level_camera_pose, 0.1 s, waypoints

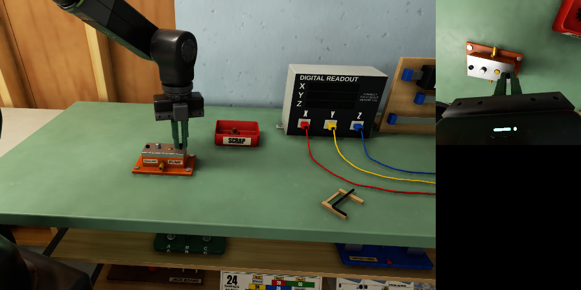R -86 343 620, 0 100 0, 97 0 25, 9. Camera 415, 1 49 87, 100 -2 0
R478586405500600500597500525009

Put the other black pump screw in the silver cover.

R478586405500600500597500525007
